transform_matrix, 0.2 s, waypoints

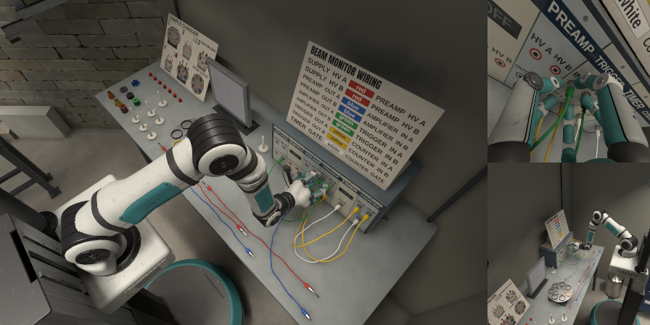R 688 -174 143, 94 -5 -33, -11 -98 -15, 39, tips 0 -27 147, 26 -8 147, 16 22 147, -16 22 147, -26 -8 147. Base. Camera 186 -435 1064, 34 46 -82, 74 -67 -7
matrix: 0.319 -0.106 0.942 0.688 -0.179 -0.983 -0.050 -0.174 0.931 -0.153 -0.332 0.143; gripper: 0.039; thumb: 0.000 -0.027 0.147; index: 0.026 -0.008 0.147; middle: 0.016 0.022 0.147; ring: -0.016 0.022 0.147; little: -0.026 -0.008 0.147
base: 0.000 0.000 0.000

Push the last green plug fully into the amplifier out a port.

matrix: 0.401 -0.119 0.908 0.676 -0.177 -0.983 -0.051 -0.174 0.899 -0.140 -0.415 0.157; gripper: 0.043; thumb: 0.000 -0.029 0.147; index: 0.028 -0.009 0.147; middle: 0.017 0.024 0.147; ring: -0.017 0.023 0.147; little: -0.028 -0.009 0.147
